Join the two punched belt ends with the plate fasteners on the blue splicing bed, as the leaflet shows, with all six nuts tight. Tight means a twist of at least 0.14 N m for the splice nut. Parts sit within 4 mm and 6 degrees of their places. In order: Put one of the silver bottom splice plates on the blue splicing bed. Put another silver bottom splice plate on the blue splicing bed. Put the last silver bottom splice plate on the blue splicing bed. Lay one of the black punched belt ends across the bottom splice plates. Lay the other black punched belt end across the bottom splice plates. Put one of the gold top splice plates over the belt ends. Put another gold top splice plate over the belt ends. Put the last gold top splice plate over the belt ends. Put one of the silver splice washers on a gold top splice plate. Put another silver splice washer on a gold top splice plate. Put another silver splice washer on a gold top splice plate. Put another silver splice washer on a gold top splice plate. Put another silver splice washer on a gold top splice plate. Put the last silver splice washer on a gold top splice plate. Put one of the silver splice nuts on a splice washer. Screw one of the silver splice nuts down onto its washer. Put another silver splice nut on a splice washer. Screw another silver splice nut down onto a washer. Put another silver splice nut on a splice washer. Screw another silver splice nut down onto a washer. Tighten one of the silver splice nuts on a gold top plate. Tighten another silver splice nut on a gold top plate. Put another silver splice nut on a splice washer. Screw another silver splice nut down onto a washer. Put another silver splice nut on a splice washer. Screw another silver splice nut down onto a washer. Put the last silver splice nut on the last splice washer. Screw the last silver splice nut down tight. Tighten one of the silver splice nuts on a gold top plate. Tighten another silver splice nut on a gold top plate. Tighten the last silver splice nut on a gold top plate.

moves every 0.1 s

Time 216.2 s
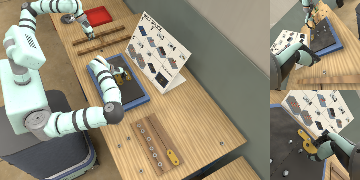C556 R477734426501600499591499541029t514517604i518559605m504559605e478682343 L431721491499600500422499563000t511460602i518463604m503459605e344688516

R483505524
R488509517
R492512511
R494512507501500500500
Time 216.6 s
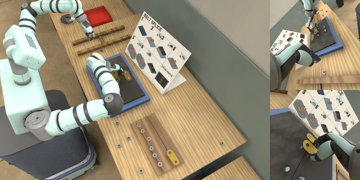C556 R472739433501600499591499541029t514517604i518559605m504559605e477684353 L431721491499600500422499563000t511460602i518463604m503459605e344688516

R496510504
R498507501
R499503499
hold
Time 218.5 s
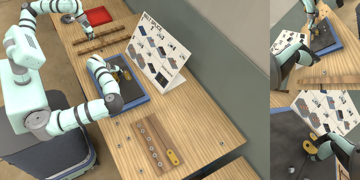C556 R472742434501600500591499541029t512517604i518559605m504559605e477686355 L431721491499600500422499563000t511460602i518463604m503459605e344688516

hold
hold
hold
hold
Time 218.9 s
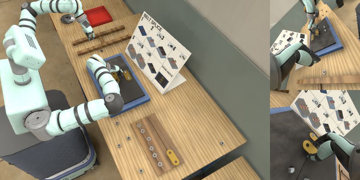C556 R472742434501600500591499541029t513517605i517559605m504559605e477686355 L431721491499600500422499563000t511460602i518463604m503459605e344688516

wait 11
R500499498
R502500497
R503500497500499500500
R502500498
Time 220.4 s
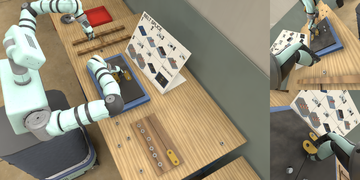C556 R473742434501600499591499542029t513517605i517559605m504559605e477687354 L431721491499600500422499563000t511460602i518463604m503459605e344688516

R501500498500499500500
R500501499
R499501499
R499501499
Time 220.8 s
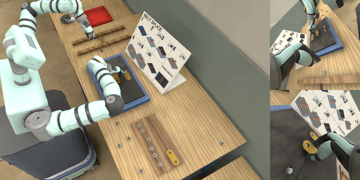C556 R473744434501600499590499543029t513517605i517559605m504559605e477688354 L431721491499600500422499563000t511460602i518463604m503459605e344688516

R499502498
R500502498
R500502499
R500501499
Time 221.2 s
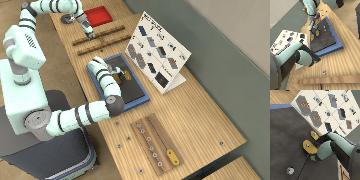C556 R473745434501600499590499543029t513517605i517559605m504559605e478689354 L431721491499600500422499563000t511460602i518463604m503459605e344688516

R499500498
R499499498
Rt500513497
hold
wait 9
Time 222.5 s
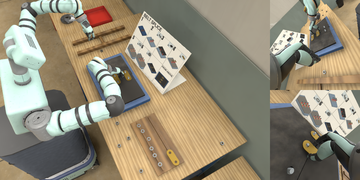C556 R473746434501600499590499543029t513517605i517559605m504559605e478689354 L431721491499600500422499563000t511460602i518463604m503459605e344688516

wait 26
Rt499511498i500493499m500496499
Rt500504500i500497500m500498500
Rt500499500i500501500m500501500
Rm500501500
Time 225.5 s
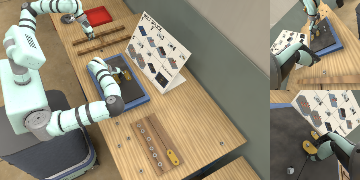C556 R473746434501600499590499543032t513516605i517560606m504560605e478689354 L431721491499600500422499563000t511460602i518463604m503459605e344688516

Rt500499500i500502500m500502500
Rt500498500i500502500m500503500
Rt500495500i500506500m500505500
Rt500494500i500507500m500507500
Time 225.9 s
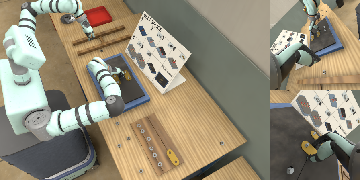C556 R473745434501600499590499543039t513513605i517564606m504564606e478689354 L431721491499600500422499563000t511460602i518463604m503459605e344688516

Rt500496500i500506500
hold
hold
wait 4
R500491499
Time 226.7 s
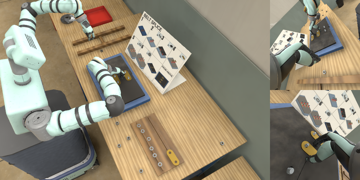C556 R473745434501600499590499543046t512510605i517568606m504569606e478689354 L431721491499600500422499563000t511460602i518463604m503459605e344688516

R500483498
R501476495
R504472490501500501500
R511477479
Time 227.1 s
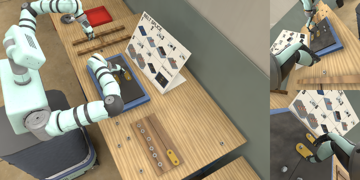C556 R473738432501600500590499543046t512510605i517568606m504569606e477683351 L431721491499600500422499563000t511460602i518463604m503459605e344688516

R519486469500499500500
R525493462
R527497457
R527499456
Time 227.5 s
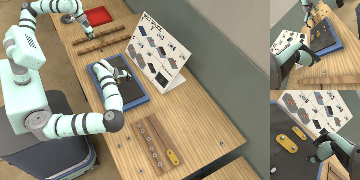C556 R484733416500600500590499544046t512510605i517568606m504569606e478684332 L431721491499600500422499563000t511460602i518463604m503459605e344688516

R528499456500499500500
R527500456
R527500456
R527500456499499500500
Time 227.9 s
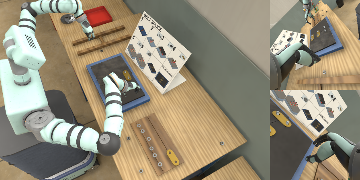C556 R497733397500600501590499545046t512510605i517568606m504569606e474686311 L431721490499600500422499563000t511460602i518463604m503459605e344688516

R528500456
R528499457
R527498457500500500500
R526499457
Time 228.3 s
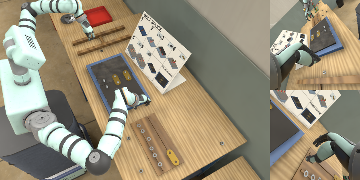C556 R510733378500600500589500546046t512510605i517568606m504569606e466687295 L431721490499600500422499563000t511460602i518463604m503459605e344688516

R526501457500499500500
R526501457
R525500456
R526500455
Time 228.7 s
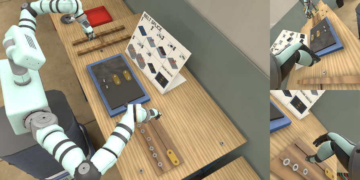C556 R522734359500600500588500547046t512510605i517568606m504569606e459686286 L431721490499600500422499563000t511460602i518463604m503459605e344688516

R526500455500499499500
R526499456
R527499456499499500500
R527499456
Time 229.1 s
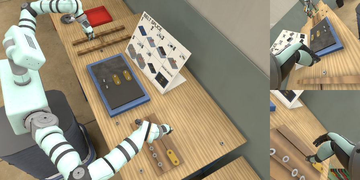C556 R534735339500600501588500548046t512510605i517568606m504569606e455686283 L431721490499600500422499563000t511460602i518463604m503459605e344688516

R526500458
R524506462
R520514467500499499500
R512523478
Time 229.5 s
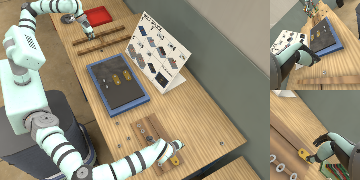C556 R544737324499600501588500548046t512510605i517568606m504569606e457690284 L431721490499600500422499563000t511460602i518463604m503459605e344688516

R504529491
R500528498e505507504 Le502503501
R499523500
R499515501
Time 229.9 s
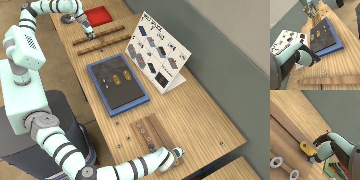C556 R547750320500600501587500549046t512510605i517568606m504569606e459693284 L431721490499600500422499563000t511460602i518463604m503459605e344689516

R499509501
R499504500
R498500500
hold
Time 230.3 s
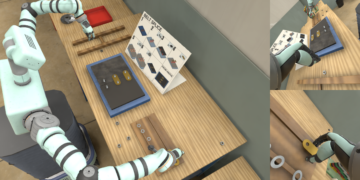C556 R547754320500600500587500549046t512510605i517568606m504569606e459694285 L431721490499600500422499563000t511460602i518463604m503459605e344689516

hold
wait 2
R499498501
R499498502
hold
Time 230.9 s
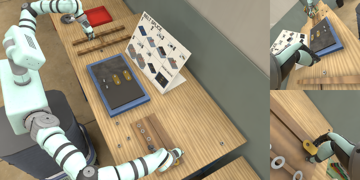C556 R547754320500600500587500549046t512510605i517568606m504569606e459694285 L431721490499600500422499563000t511460602i518463604m503459605e344689516

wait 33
Rt500502500m500499500
Rt500507500i500495500m500495500
hold
Ri500495500m500495500
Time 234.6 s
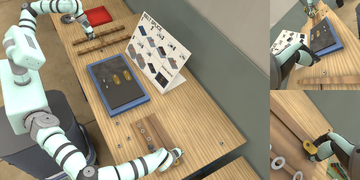C556 R547754320500600500587500549037t513515605i517564606m504564606e459694285 L431721490499600500422499563000t511460602i518463604m503459605e344689516

Rt500505500i500494500m500495500
Rt500505500i500494500m500494500
Ri500494500m500494500
Rt500503499i500498499m500499499
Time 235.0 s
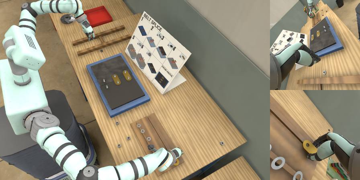C556 R547754320500600500587500549031t513517605i517560606m504560606e459694285 L431721490499600500422499563000t511460602i518463604m503459605e344689516

Rt501509498i500496499m500499499
Rt501514496i500493498m500498498
Rt501514497i500492498m500496499
Ri500491498m500495499
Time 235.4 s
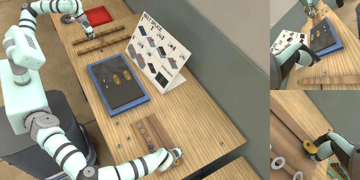C556 R547754320500600500587500549029t513519604i518560605m504561605e459694285 L431721490499600500422499563000t511460602i518463604m503459605e344689516

hold
Ri500493499m500496499
Rt500505499i500493499m500497500
Ri500493499
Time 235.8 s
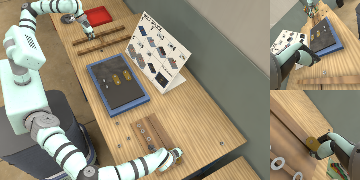C556 R547754320500600501587500549014t513529603i518555605m504555604e459694285 L431721490499600500422499563000t511460602i518463604m503459605e344689516

Ri500492498m500497499
Rt500504499i500491498m500497499
Rt500505499m500497499
Ri499492498
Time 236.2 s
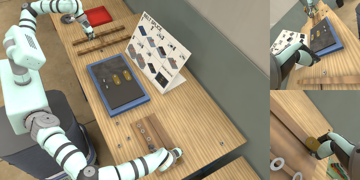C556 R547754321500600501587500549012t513530603i518554605m504554604e459694285 L431721490499600500422499563000t511460602i518463604m503459605e344689516

hold
R497498499
Rt500504499
Rm500497499
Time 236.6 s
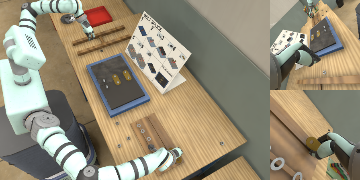C556 R547754321500600501587499549011t513530603i517554605m504554604e459694285 L431721490499600500422499563000t511460602i518463604m503459605e344689516

Rt500503499i500491497
hold
hold
hold
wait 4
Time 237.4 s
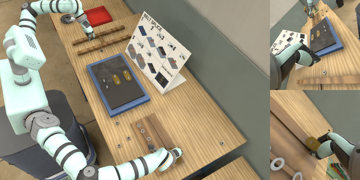C556 R547754321500600501587499549011t513530603i518553605m503554604e459694285 L431721490499600500422499563000t511460602i518463604m503459605e344689516

hold
hold
Rm500497499
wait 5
Rt500502500
hold
hold
hold
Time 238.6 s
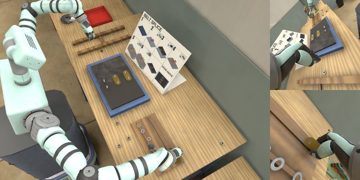C556 R547753321500600501587499549011t513530603i518553605m503553604e459694285 L431721490499600500422499563000t511460602i518463604m503459605e344689516

Rt499501500i500493498
Rt500498500i500495498m500499499
Ri500495499
hold
Rt500501499i500497499m500500501
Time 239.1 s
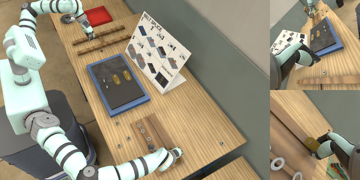C556 R547753320500600501587499549013t513528603i518554605m503554604e459694285 L431721490499600500422499563000t511460602i518463604m503459605e344689516

Rt501502499i500496499
Rt501503499m500499500
Rt501504499i499493498m500497499
Rt500505499
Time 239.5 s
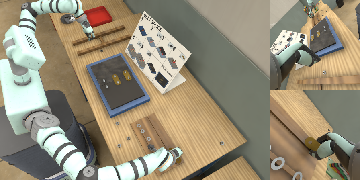C556 R547753320500600501587499549012t513530603i518555605m503554605e459694285 L431721490499600500422499563000t511460602i518463604m503459605e344689516

Ri499492498
hold
Rt500499500i500496499m500498500
hold
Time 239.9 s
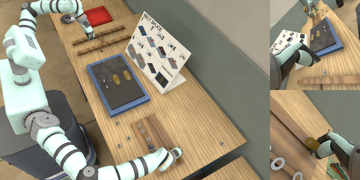C556 R547753321500600501587499549010t513532602i517554605m503554605e459694285 L431721490499600500422499563000t511460602i518463604m503459605e344689516

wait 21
Ri500498500m500499500
Ri500501500m500501500
Rt500499500
Rt500498500i500501500m500502500
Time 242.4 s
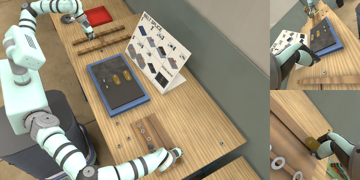C556 R547753320500600501587499549013t513531602i517556605m503555605e459694285 L431721490499600500422499563000t511460602i518463604m503459605e344689516

Rt500497500i500502500m500502500
Rt500496500i500503500m500503500
Rt500488502i500509500m500510500
Rt500484502i500513500m500512500
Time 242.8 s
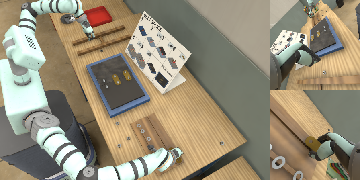C556 R546754320500600500587500549027t513523603i517563606m503562605e459694285 L431721490499600500422499563000t511460602i518463604m503459605e344689516

Rt500486502i500509500m500509500
Rt500491501
Rt500495500
Ri500499500
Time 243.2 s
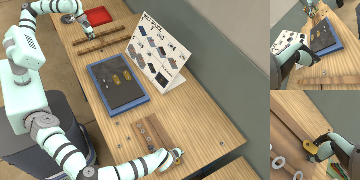C556 R546754320500600500587500549045t513512605i518569606m503569605e459694285 L431721490499600500422499563000t511460602i518463604m503459605e344689516

hold
hold
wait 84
R500497501500496500500
R501496502500492500500
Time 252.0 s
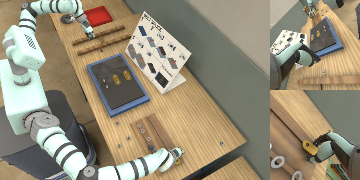C556 R547753320500600500586500551046t513510604i518568606m503569605e459694285 L431721490499600500422499563000t511460602i518463604m503459605e344689516

R501497502500492500500
R500498501500494500500
R500498500500497499500
R499498500
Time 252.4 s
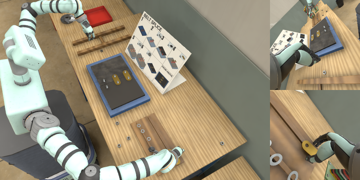C556 R548753321501600500581499559046t513510604i518568606m503569605e460696286 L431721490499600500422499563000t511460602i518463604m503459605e344689516

hold
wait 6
Rt500505500i500496500m500496500
Ri500495500m500495500
Rt500505500i500495500m500495500
